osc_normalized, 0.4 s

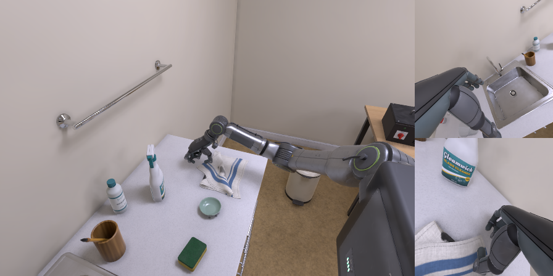R 691 -517 28, -10 -3 -99, 97 24 -10, 28, tips 20 24 128, 19 88 129, 7 52 88, -12 48 79, -25 47 71. L 443 406 512, 0 0 -100, -100 0 0, 114, tips 18 13 147, 25 -124 148, 5 -124 149, -15 -125 145, -33 -123 122. Camera 334 266 822, 30 -75 -59, -93 -37 -1

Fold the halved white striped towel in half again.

[0.051, -0.019, -0.116, 0.021, -0.085, 0.073, 0.51, 0.000, 0.000, 0.000, 0.000, 0.000, 0.000, 0.000, 0.000, 0.000, 0.000, 0.000, 0.000, 0.000, 0.000, 0.000, 0.000, 0.000, 0.000, 0.000, 0.000, 0.000, -1.00, 0.000, 0.000, 0.000, 0.000, 0.000, 0.000, 0.000, 0.000, 0.000, 0.000, 0.000, 0.000, 0.000, 0.000, 0.000]
